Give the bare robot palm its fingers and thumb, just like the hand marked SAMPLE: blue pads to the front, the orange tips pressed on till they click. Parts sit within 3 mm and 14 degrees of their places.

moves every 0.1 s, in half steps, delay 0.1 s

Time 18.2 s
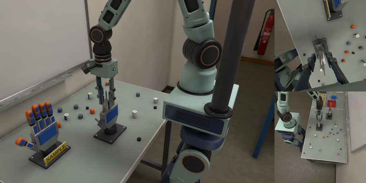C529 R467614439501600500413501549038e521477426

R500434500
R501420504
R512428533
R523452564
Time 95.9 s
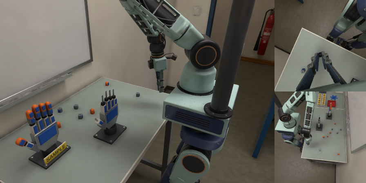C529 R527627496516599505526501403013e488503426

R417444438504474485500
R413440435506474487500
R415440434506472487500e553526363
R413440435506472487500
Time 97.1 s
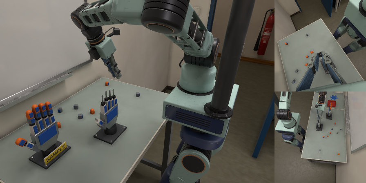C529 R474590455531588536575501433013e514515368

R418476418511474491500e504530481
R431510411510480493500e502540477
R452552414505486497500e503550472
R476584422502492499500
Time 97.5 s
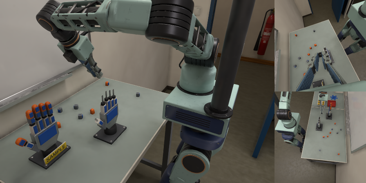C529 R457584438529582549585501448013e515522364

R491600429
R496604433
R499596441
R502582456
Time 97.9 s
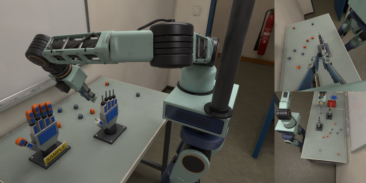C529 R454604422528581551587501451013e517533358

R505558482e503532491
R506536501
R503514505
R501502502
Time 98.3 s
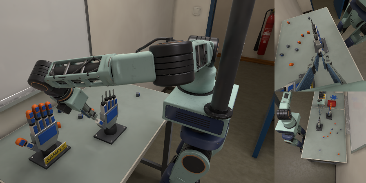C529 R455618417528582550587500451013e517541355

hold
R500500500
R501502502
R502506503
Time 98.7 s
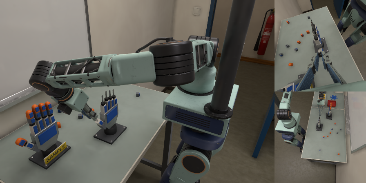C529 R455618417528582550587500451013e517541355

R503508505
R505508504
R505510504
R503510505
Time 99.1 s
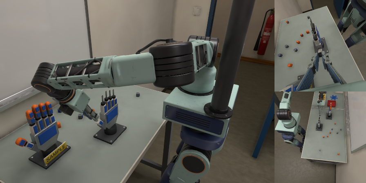C529 R456620418528582550587500451013e517541355

R502510506
R502510506
R504508507
hold
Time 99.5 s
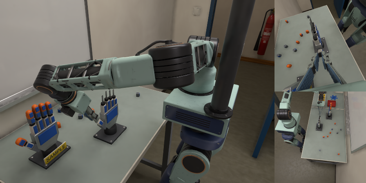C529 R456622419528582550587500451013e517542355

hold
R504508507
R507516510500500500500
R506516513
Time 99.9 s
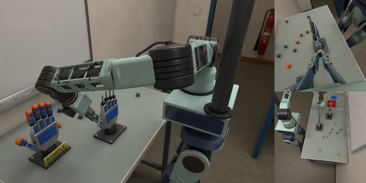C529 R457624420527582550587500451013e517543355

R506512508500500500525
R503506505
hold
hold
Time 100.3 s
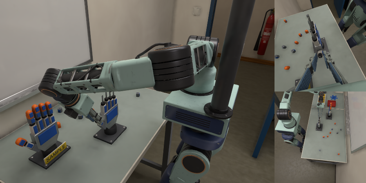C529 R458625421528582550587500451038e517543355

hold
hold
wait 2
R494486492
R487468485498498501500
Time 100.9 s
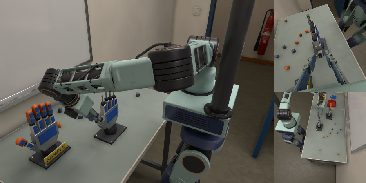C529 R458625421528582550587500451038e517543355

R470452498491490504500
R453448524481480508500e492442520
R445464561473470511500e473426539
R438484587466462513500e453416563
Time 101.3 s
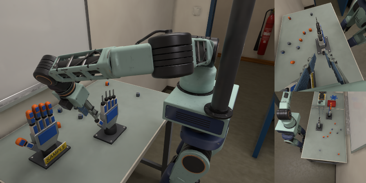C529 R450615423519588544592500461038e514531360

R444516600465462509500e434430581
R450542601468466507500e420450592
R457562594473470506500
R460572592475472505500
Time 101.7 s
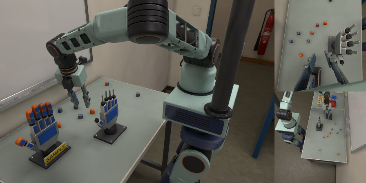C529 R438620445504597524599499487038e497520380

R464574589475474502500
R464576589477474501500
R467574580479478502500e430536614
R474568566481482501500e446544599
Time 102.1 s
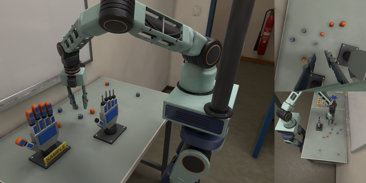C529 R430636464500600507600499506038e480524406

R484556537488488501500e466538564
R494542516e483526528
R498524501
hold
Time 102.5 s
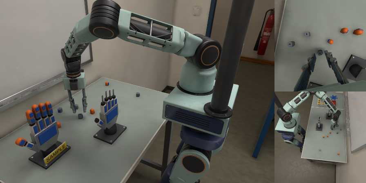C529 R427647471501600500599499513038e475530414

hold
hold
R500514500
R500528500
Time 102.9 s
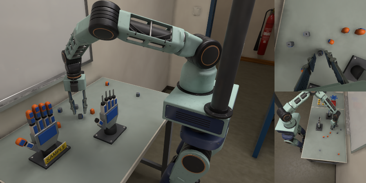C529 R427647471500600500599500513038e475530415

R500534500
R499530498
R499518498
hold
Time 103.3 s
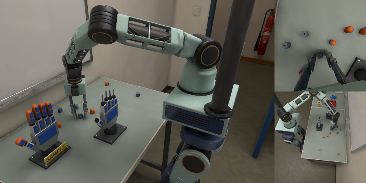C529 R427654471500600500599500513038e473534416

hold
R500500500498500501462
R500500500
hold
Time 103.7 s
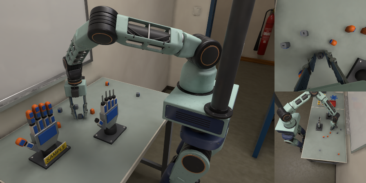C529 R427654471500600500599500513029e473534416

hold
hold
hold
R500496500
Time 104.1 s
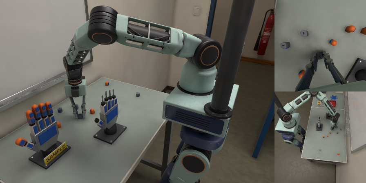C529 R427654471500600500599500513021e473534416

R500482500
R504460499
R518434495500506500500e519458478
R535414491500512500500
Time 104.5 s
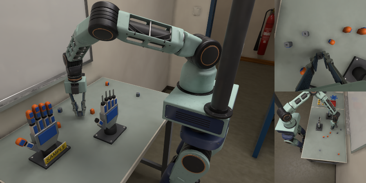C529 R429646471499600500599501511021e476528414

R550402488501516497500
R560396486501520497500
R567394481501522497500e561424462
R569396478499524498500e566430458
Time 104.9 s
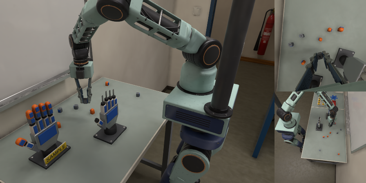C529 R441624468499600500600501498021e487510406

R572400471499528498500
R576406466499532496500
R580412458499536496500e589446450
R583424451501538497500e593458445
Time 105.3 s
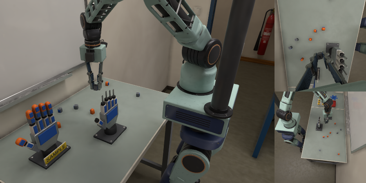C529 R457603460498600500597502474021e506496397

R585444450501536497500e590470444
R580468454499532496500e576484449
R554498469499522496500
R526518485501512497500
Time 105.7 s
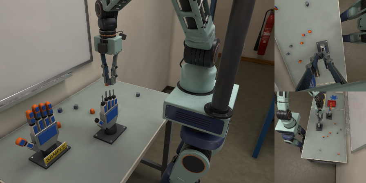C529 R472595452499600500589501455021e520491388

R508518497
R502508499
hold
hold
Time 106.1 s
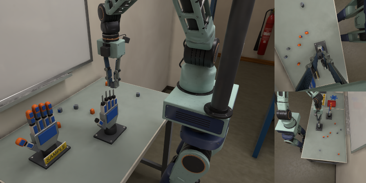C529 R474598450500600500588500452021e522492386

hold
R498504501
R499508503498502501500
R499512503
R500512500500500500500
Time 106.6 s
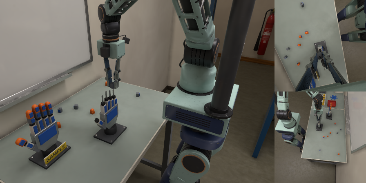C529 R474599451499600500587500451021e521492387

R499512498
R500510500
R500508500
hold
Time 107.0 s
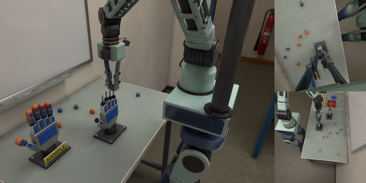C529 R474602451499600500587500451021e520492386

hold
R500500500
hold
R500504500
R500518500
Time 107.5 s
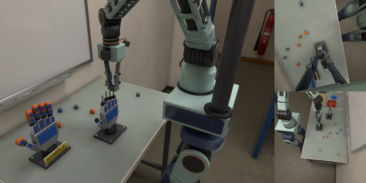C529 R474602451499600500587500451021e519492386

R500530500
R500532500
R500524500500500500517
R500512500
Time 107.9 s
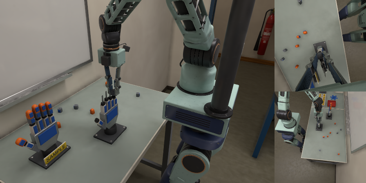C529 R474609451500600500587500451024e516494387

hold
hold
hold
hold
R500482500
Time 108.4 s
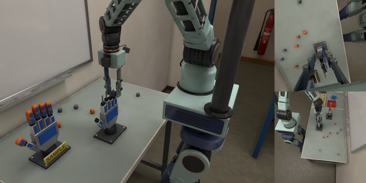C529 R474609451500600500587500451038e516494387

R501460502
R504438509498498501500e529484500
R511436527500496500500e521482510
R520478559500492500500e490480538
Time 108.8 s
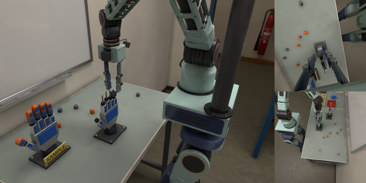C529 R474601452499600500588501452038e520492387

R531530590499490498500
R537556605499488498500
R538560607500486500500
R540560603503484501500e435510597
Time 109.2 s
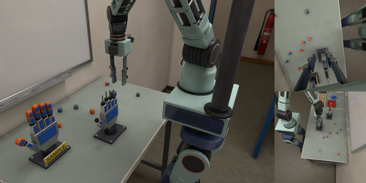C529 R481605472500600499591500459038e509488407

R538560600503482501500e437520596
R536562601502480499500e440526605
R537564603502478499500e448532612
R538564600501476502500e458538613
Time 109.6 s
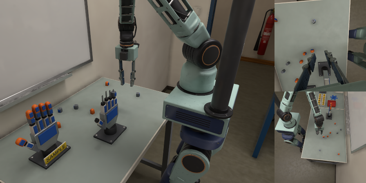C529 R489617491500600499596500471038e498492424

R538566600501476502500
R535564599503476501500
R536564596503476501500
R533562589501478502500e490552600
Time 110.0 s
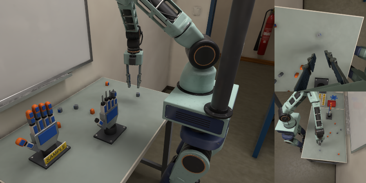C529 R498633516500600499600499491038e489505456

R529558575501480502500e495550583
R516550545503488501500
R505540518
R498520501
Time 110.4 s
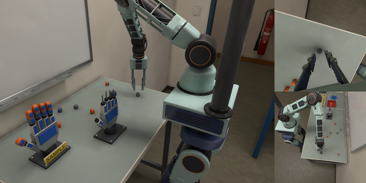C529 R503646529500600499600500502038e488514469

hold
R500500500
hold
R498502501
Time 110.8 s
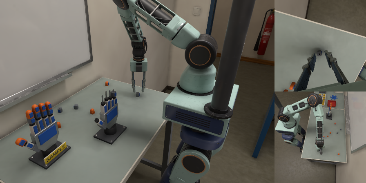C529 R503647529500600500600500502038e488514469

R497514499
R494528499
R497534499
R498528501
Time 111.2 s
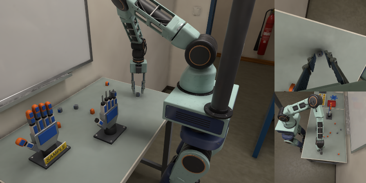C529 R502651529500600500600500502038e487517471

R500516500
hold
hold
hold
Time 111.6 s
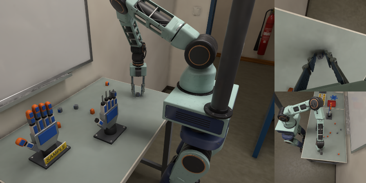C529 R502654529500600500600500502038e487519472

R500500500500500500462
hold
hold
hold
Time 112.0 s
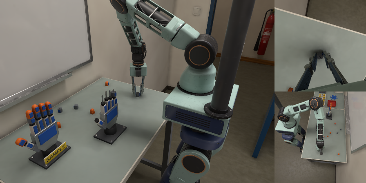C529 R502654529500600500600500502022e487519472

hold
hold
R500498500
R499482498
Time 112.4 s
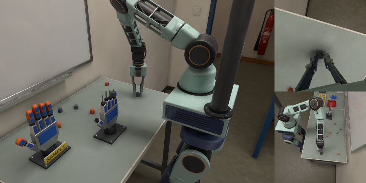C529 R502654529500600500600500502021e487519472

R497462495500502500500
R488442472500508500500e501460451
R479430447500514500500e499448423
R470426424500518500500e502442402
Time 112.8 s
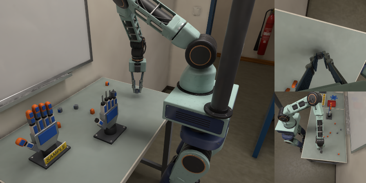C529 R500643523500600500600500497021e488510462

R463424409500522500500
R460426404499524498500
R461428406499524498500
R463428405497524499500e536458385
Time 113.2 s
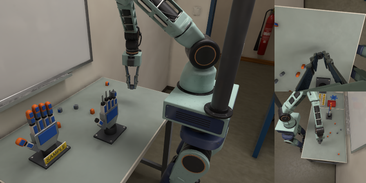C529 R491626503499600501598501480021e493497438

R463428405497524499500
R460428404499524498500
R460428404499524498500
R463432402499522498500e560484399
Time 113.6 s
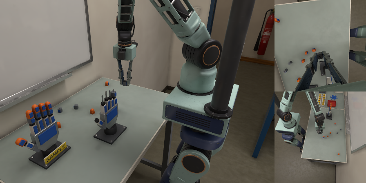C529 R483610482499600501593501462021e505489414

R462436400497518499500e561494404
R460444394498514501500e562500410
R464452392499510498500e561504418
R467460397e556508429
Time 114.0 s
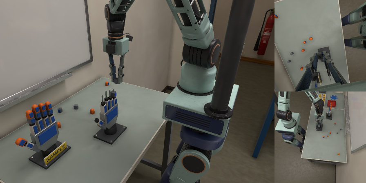C529 R475598459499600501588501453021e519488393

R473470410e546512443
R480492438498502501500
R489512469
R495516489
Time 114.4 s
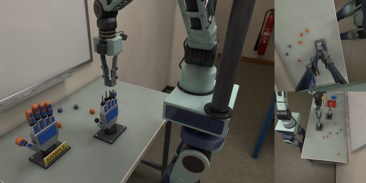C529 R471595445499600500587501451021e525491385

hold
R500500500
hold
hold
R500504500
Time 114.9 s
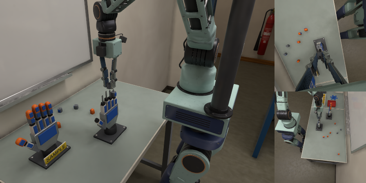C529 R471596445499600500587501451021e525491385

R500508500
R500510500
R500512500
R500512500
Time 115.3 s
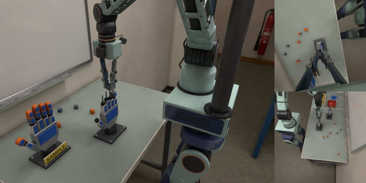C529 R471598445499600500587501451021e524491385

R500510500
R500508500
hold
hold
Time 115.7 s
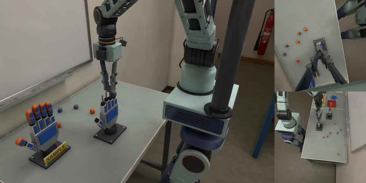C529 R471600445499600500587501451021e523492385

R500502500
R500516500
R500530500
R500532500
R500524500500500500517
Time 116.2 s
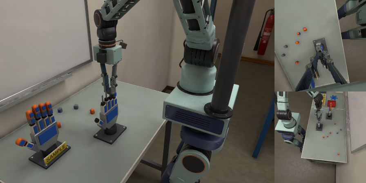C529 R471604445499600500587500451021e520493385

R500514500
hold
hold
hold
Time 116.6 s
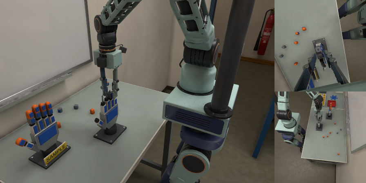C529 R471607445500600500587500451038e519493386

hold
R500484500
R498464501
R490442507500498500500
